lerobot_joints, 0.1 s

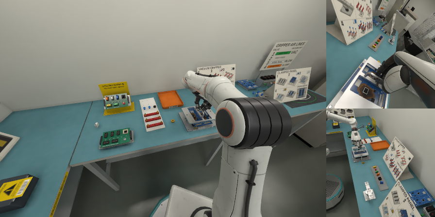R joints -21 22 89 -62 79 73, 679 105 123, 0 0 -100, 52 -85 0, 5, tips 22 54 176, 34 80 178, 8 81 177, -14 60 80, -31 59 72. Torso joints 473. Base. Head 18 42. Camera 22 183 667, 70 23 -67, 31 -95 0
{"j1.pos": -21.3, "j2.pos": 22.3, "j3.pos": 88.7, "j4.pos": -62.3, "j5.pos": 79.2, "j6.pos": 72.6, "grip.pos": 4, "thumb_x.pos": 21.6, "thumb_y.pos": 54.0, "thumb_z.pos": 175.9, "index_x.pos": 33.8, "index_y.pos": 80.4, "index_z.pos": 177.7, "middle_x.pos": 8.4, "middle_y.pos": 80.8, "middle_z.pos": 176.9, "ring_x.pos": -14.2, "ring_y.pos": 60.4, "ring_z.pos": 79.8, "little_x.pos": -31.1, "little_y.pos": 59.2, "little_z.pos": 72.2, "t1.pos": 473.5, "forward.pos": 0.0, "left.pos": 0.0, "turn_left.pos": 0.0, "pan.pos": 18.1, "tilt.pos": 42.1}

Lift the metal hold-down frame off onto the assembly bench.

{"j1.pos": -21.3, "j2.pos": 21.6, "j3.pos": 87.5, "j4.pos": -62.6, "j5.pos": 81.3, "j6.pos": 70.6, "grip.pos": 0, "thumb_x.pos": 24.6, "thumb_y.pos": 84.1, "thumb_z.pos": 163.9, "index_x.pos": 30.8, "index_y.pos": 65.3, "index_z.pos": 171.7, "middle_x.pos": 7.4, "middle_y.pos": 67.8, "middle_z.pos": 169.9, "ring_x.pos": -14.4, "ring_y.pos": 61.5, "ring_z.pos": 79.2, "little_x.pos": -30.5, "little_y.pos": 59.2, "little_z.pos": 72.1, "t1.pos": 473.7, "forward.pos": 0.2, "left.pos": 0.0, "turn_left.pos": 0.0, "pan.pos": 18.1, "tilt.pos": 42.1}
